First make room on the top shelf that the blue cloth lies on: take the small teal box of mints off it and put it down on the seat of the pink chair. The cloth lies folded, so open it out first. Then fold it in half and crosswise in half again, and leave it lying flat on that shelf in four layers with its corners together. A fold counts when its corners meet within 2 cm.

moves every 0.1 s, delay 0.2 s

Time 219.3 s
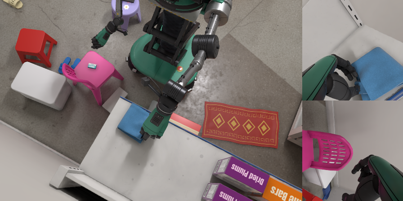C573 R421901466423561518477500403034t515513625i515580626m507543574r490540566l479539560e468816547 L505754299497600495558506582017t515469625i523437625m506437625r490460566l479461560e562749381

L500506501
L500506500
L500506500
L500498500
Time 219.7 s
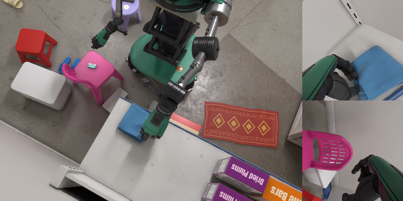C573 R421901466423561518477500403034t515513625i515580626m507543574r490540566l479539560e468816547 L505757300497600496557505582017t515469625i523437625m506437625r490460566l479461560e563753380

hold
L500499500
hold
hold
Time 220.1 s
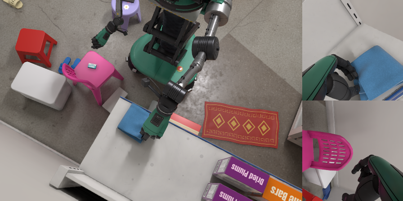C573 R421901466423561518477500403034t515513625i515580626m507543574r490540566l479539560e468816547 L505756300497600496557505582017t515469625i523437625m506437625r490460566l479461560e562752380

Li501500500
Lt500495499i500503500m500503500
Lt500494500i500504500m500504500
Li500505500m500505500
Lt500496500i500505500m500505500
Lt500495500i500505500m500505500
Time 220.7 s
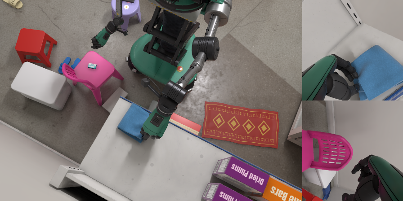C573 R421901466423561518477500403034t515513625i515580626m507543574r490540566l479539560e468816547 L505756300497600496557505582011t515465624i524439625m506440625r490460566l479461560e563752380

Lt500495500i500506500m500505500
L500501500t500494500i500506500m500505500
Lt500493499i500507499m500505500
Lt500491499i499508499m500506500
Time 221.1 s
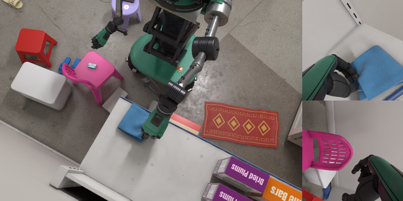C573 R421901466423561518477500403034t515513625i515580626m507543574r490540566l479539560e468816547 L505756300497600496557505582002t515462625i524444626m506446626r490460566l479461560e563752380

Lt500496499i499508498m500507499
Lt501486495i498507497m499507496l500500499
Lt503471489i496514495m498513492r500500497l501500498
Lt505459480i494518491m498518488l501500497
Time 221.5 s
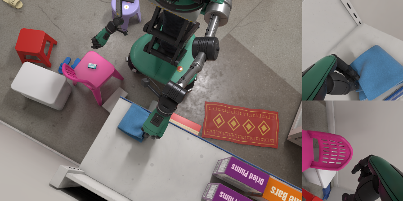C573 R421901466423561518477500403034t515513625i515580626m507543574r490540566l479539560e468816547 L505756300497600496557505582000t515463626i525448626m507448627r490460566l479461560e563752380

Lt505459480i493520491m499518489r500500497
Lm500513492r500500497l501500497
Lr500500497
Ll501499498
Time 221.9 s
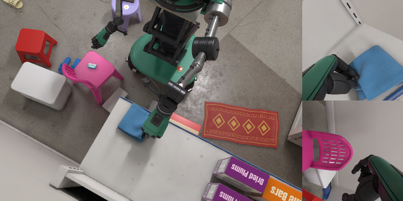C573 R421901466423561518477500403034t515513625i515580626m507543574r490540566l479539560e468816547 L505756300497600496557505582000t514456625i525446627m505455623r490460563l479461557e563752380

Lr500500497l500500498
Ll500500498
L500498501r500499497l500500498
L499494502l500499498
L497491504
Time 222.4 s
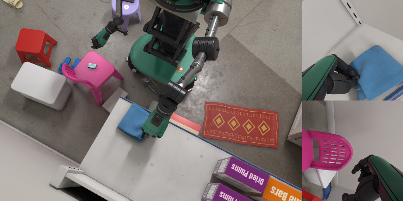C573 R421901466423561518477500403034t515513625i515580626m507543574r490540566l479539560e468816547 L505756300497600496557505582000t515456625i526446627m506455623r490460558l479461553e563752380

L494493507r499499499l500499499
L493496508l500499499
L496499505r500499499
Lr500499499l500499499
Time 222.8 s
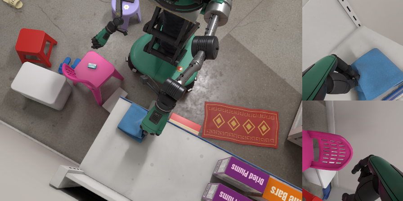C573 R421901466423561518477500403034t515513625i515580626m507543574r490540566l479539560e468816547 L503754302497600496558505582000t515456625i526446627m506455623r490459557l479460552e562751380

Lr500498499
L500500500
hold
hold
L501500497
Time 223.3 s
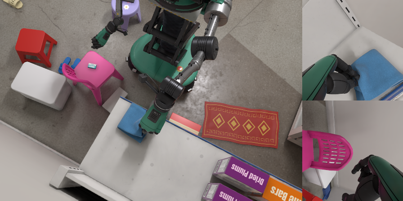C573 R421901466423561518477500403034t515513625i515580626m507543574r490540566l479539560e468816547 L503754302497600496557505582000t515456625i526446627m506455623r490457556l478458551e562752380

L502500493499500500500
L503501492
L503501492499500501500
L502502495
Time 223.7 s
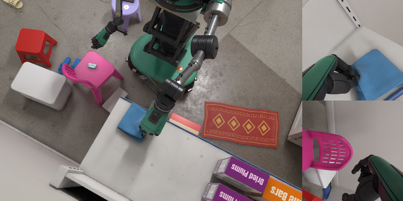C573 R421901466423561518477500403034t515513625i515580626m507543574r490540566l479539560e468816547 L503754300497600495557506582000t515456625i526446627m506455623r490457556l478458551e561750381

L500502498
L500503500
L500503500
L500504500
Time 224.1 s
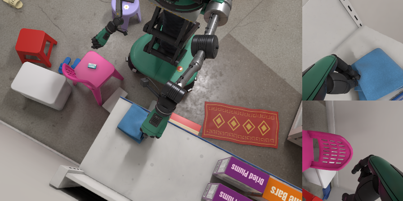C573 R421901466423561518477500403034t515513625i515580626m507543574r490540566l479539560e468816547 L503755299496600495558507582000t515456625i526446627m506455623r490457556l478458551e561750381

L500503500
hold
hold
L500501501t505466482m499511493
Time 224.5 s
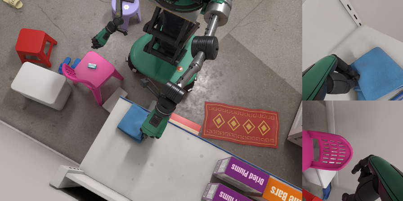C573 R421901466423561518477500403034t515513625i515580626m507543574r490540566l479539560e468816547 L504756299496600495557507582000t515456625i526446627m506455623r490457556l478458551e562751380

L501501501t503478489i495513494m500503496r500501502l500501501
L501500501t501502498i498496499m501488502r500501504l501501503
Lt500519500i498487499m501475503r500503507l501502507
L500500501t501522500i499484499m501480502r500502508l501501505
L501500501t500526500i498483498m500484501l500501503
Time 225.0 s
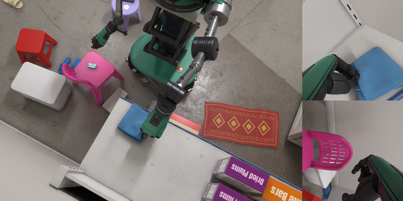C573 R421901466423561518477500403034t515513625i515580626m507543574r490540566l479539560e468816547 L504756299496600495557507582000t515456623i526443627m506449623r490458558l478460553e562752380

L501500501t500519499i498486498r500500502l500500502
L501500502t500514499r500500502
Li500499500r500500501l500500502
Lt500493500i501501501m500502499
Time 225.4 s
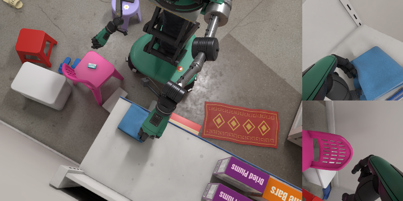C573 R421901466423561518477500403034t515513625i515580626m507543574r490540566l479539560e468816547 L504756299496600495557507582038t515480624i523426624m507429625r490460565l478461557e562753380

L501500501t501478499i501507501m499507498r500500498l501500499
Lt502466494i499512499m499513496r500500497l501500497
L501500501t503465489i499516497m499515495
Lt502479493m500510497r500500497l501500498
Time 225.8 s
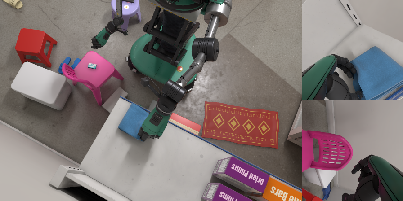C573 R421901466423561518477500403034t515513625i515580626m507543574r490540566l479539560e468816547 L504756300496600495557507582036t515479623i523425625m506431624r490460566l478461559e563754380

Lt500495499i500505499m500504500r500500497l501499498
L500499501t499503502i500503500m500500502l500499498
Lt499505502r500500497l500500498
Lt499505502i500502500m500499501l500500498
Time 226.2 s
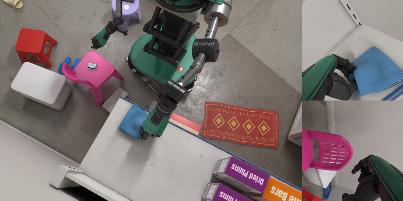C573 R421901466423561518477500403034t515513625i515580626m507543574r490540566l479539560e468816547 L504756300496600495557507582004t517456619i523433624m506442622r490460562l479460555e563755379

Lt499505502r500499497
Lt499504502i500500501m501498501r500499499l500499499
Lt499504502i500499501r500498500l500499501
L500500500t500503501r500499502l500500502
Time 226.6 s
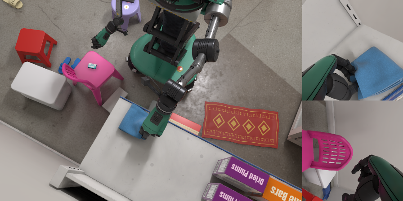C573 R421901466423561518477500403034t515513625i515580626m507543574r490540566l479539560e468816547 L504756301496600495557507582010t516463622i523434625m506441624r490460559l479460553e563755379

Lt500502501m500500501r500500503l500501503
hold
L500496500t500502501m500499501
L500491500t500504501m500496501r500500502l500500502
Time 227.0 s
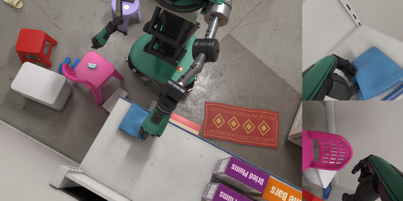C573 R421901466423561518477500403034t515513625i515580626m507543574r490540566l479539560e468816547 L504756300496600495557507582014t515466623i523433625m507440624r490459560l479460554e563755379

L501488500t500506500m500494500l500501504
L502487501t500506500m500494500r499500502
L505488501498501500500r499500502l500500502
L510490501497501501500r500500502l501500501
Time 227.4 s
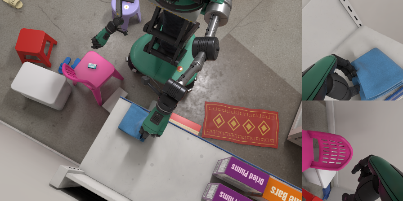C573 R421901466423561518477500403034t515513625i515580626m507543574r490540566l479539560e468816547 L505753300496600495557507582020t515470624i523433625m506436626r491459563l478461557e562751380

L514492500496500502500r500500502
L515492500496500503500
L510495501r500501501
L505497501499500501500
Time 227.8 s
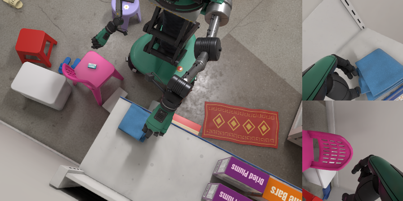C573 R421901466423561518477500403034t515513625i515580626m507543574r490540566l479539560e468816547 L508749300494599491558511581025t515473624i523433625m506433625r490459565l479461560e565753379

hold
L500500500
hold
hold
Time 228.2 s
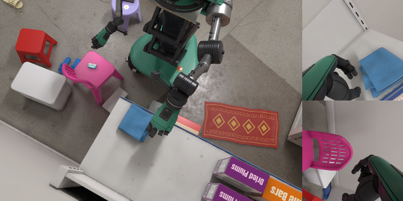C573 R421901466423561518477500403034t515513625i515580626m507543574r490540566l479539560e468816547 L511747301492599488558514581026t515474624i523433625m506433625r490460566l479461560e568756378

L492499496498499501500
L484498492495499503500t500494499i500503499m500503499r500500499l500500499
L479498490494498504500t500498500i500502500m500502500r500499500l500499500
L479498489494498504500t500494499i500503499m500503499l500500499
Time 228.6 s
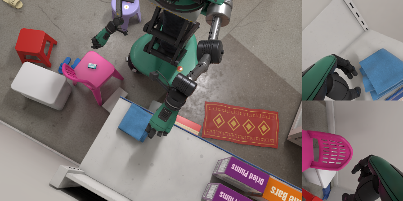C573 R421901466423561518477500403034t515513625i515580626m507543574r490540566l479539560e468816547 L509747299491599486557516581026t515474624i523433625m506433625r490460566l479461560e567755378

L479497489493498504500t501488497i499506499m500506498r500499498l500500498
L480498489493498505500t500499500i500501500m500501500r500501500l500501500
L481498490494498505500t500504501i500498501m500499501r500501501l500500501
L483498491495498504500
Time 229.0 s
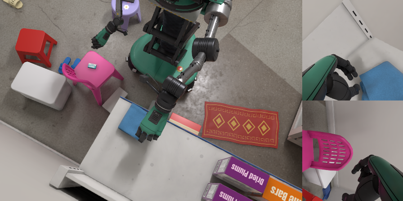C573 R421901466423561518477500403034t515513625i515580626m507543574r490540566l479539560e468816547 L499747294486596477553527580011t516464623i523438624m506438624r490459565l479461558e563754380

L490499494496499502500
L496500498
hold
hold
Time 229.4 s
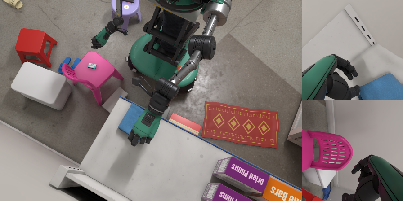C573 R421901466423561518477500403034t515513625i515580626m507543574r490540566l479539560e468816547 L493746291482594471551534579020t515470624i523435625m506436625r490460566l478461560e559752381

L501505500
L500509499
L500511498
L500509499
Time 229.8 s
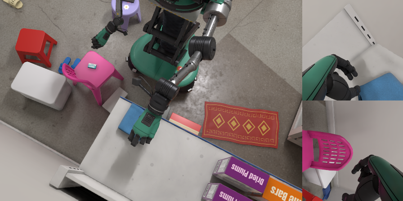C573 R421901466423561518477500403034t515513625i515580626m507543574r490540566l479539560e468816547 L493748291482594471550534579020t515471624i523435626m506436625r490460566l478461560e560754381

L500508500
L500507500
L500506500
L500505499
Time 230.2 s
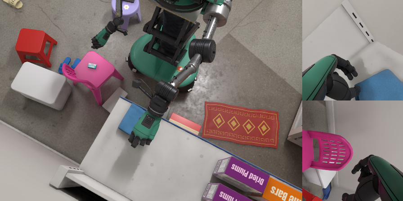C573 R421901466423561518477500403034t515513625i515580626m507543574r490540566l479539560e468816547 L493751290482594471550534579020t515471624i523435626m506436625r490460566l478461560e560757380

L500505499
L500505500
L500503500
hold
